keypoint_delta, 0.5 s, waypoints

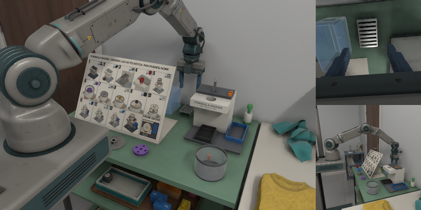R 140 448 1008, 0 100 1, 89 0 -46, 66. Base. Camera 582, 0 47 88, 100 0 0

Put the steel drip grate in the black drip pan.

R502609501504500499495499501 B500500500
